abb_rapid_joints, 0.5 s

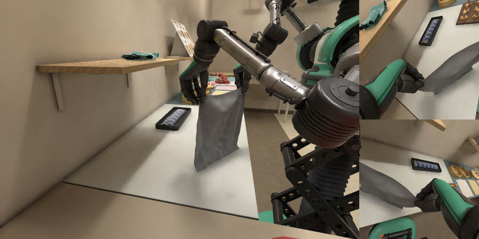R joints 145 7 -112 121 101 -73 135, 337 53 259, -4 15 -99, 88 -47 -11, 0, tips 15 41 125, 20 51 126, 5 48 126, -12 47 122, -28 49 109. L joints 48 60 -24 114 81 -88 7, 457 240 253, -16 -2 -99, -83 55 12, 0, tips 15 -40 125, 23 -50 126, 4 -48 126, -13 -47 122, -28 -49 109. Torso joints 280. Base. Camera 288 868 406, 34 -88 -33, -93 -36 0
T_ROB_R: MoveAbsJ [144.8,7.2,-112.0,121.2,101.1,-72.9,135.2], vmax, fine, tool0;
T_ROB_R: g_MoveTo 0.0;
T_ROB_R: Set_thumb [15.4,41.1,124.7];
T_ROB_R: Set_index [20.4,51.4,125.9];
T_ROB_R: Set_middle [4.9,48.3,126.1];
T_ROB_R: Set_ring [-12.3,47.4,121.8];
T_ROB_R: Set_little [-27.9,49.0,108.9];
T_ROB_L: MoveAbsJ [48.0,60.1,-23.9,113.6,80.8,-88.2,6.8], vmax, fine, tool0;
T_ROB_L: g_MoveTo 0.0;
T_ROB_L: Set_thumb [15.4,-40.0,124.8];
T_ROB_L: Set_index [22.5,-50.2,125.6];
T_ROB_L: Set_middle [4.4,-47.7,125.7];
T_ROB_L: Set_ring [-12.7,-47.2,121.6];
T_ROB_L: Set_little [-28.0,-49.1,109.4];
Set_torso [279.8];
Set_base [0.0,0.0,0.0];

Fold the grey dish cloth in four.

T_ROB_R: MoveAbsJ [139.4,9.6,-116.0,120.9,95.1,-71.1,134.2], vmax, fine, tool0;
T_ROB_R: g_MoveTo 0.6;
T_ROB_R: Set_thumb [17.2,61.9,115.6];
T_ROB_R: Set_index [19.4,36.6,119.7];
T_ROB_R: Set_middle [4.7,41.9,122.0];
T_ROB_R: Set_ring [-12.3,47.3,121.8];
T_ROB_L: MoveAbsJ [49.7,54.9,-28.9,109.1,75.4,-87.4,5.8], vmax, fine, tool0;
T_ROB_L: g_MoveTo 0.1;
T_ROB_L: Set_thumb [17.5,-62.1,115.7];
T_ROB_L: Set_index [19.7,-36.6,119.7];
T_ROB_L: Set_middle [4.2,-41.6,121.8];
T_ROB_L: Set_ring [-12.7,-47.1,121.6];
T_ROB_L: Set_little [-27.9,-49.6,109.3];
